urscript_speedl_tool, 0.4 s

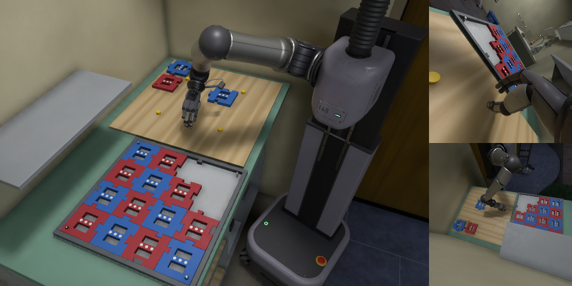R -78 776 927, -9 99 -11, -31 -13 -94, 30, tips 13 18 104, 17 61 106, 4 59 105, -8 34 54. Base. Camera 1655, 0 69 73, 100 0 0

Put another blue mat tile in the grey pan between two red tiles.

speedl(in_tool([0.013, -0.200, -0.021, 0.01, -0.02, 0.02]), a=5)
rq_move(161)
set_thumb([0.000, 0.000, 0.000])
set_index([0.000, 0.000, 0.000])
set_middle([0.000, 0.000, 0.000])
set_ring([0.000, 0.000, 0.000])
set_base([0.000, 0.000, 0.000])
